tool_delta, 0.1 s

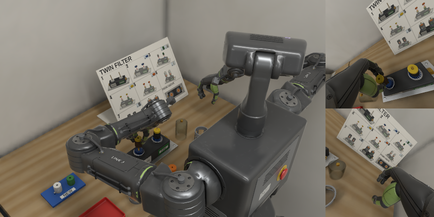R 198 910 1214, -1 100 0, -72 0 70, 42, tips 15 18 125, 23 75 125, 6 75 125, -10 40 66, -21 39 60. L -86 915 961, 0 100 1, 83 1 -55, 20, tips 15 -29 124, 24 -65 125, 6 -64 125, -10 -42 57, -22 -42 51. Base. Camera 1862, 0 62 78, 100 -1 0

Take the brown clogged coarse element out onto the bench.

R500500500500500500501i500500500m500500500r500500500l500500500 L499499473500500500485t501488497i499507498m500506498r500498499l501501501 B500500500
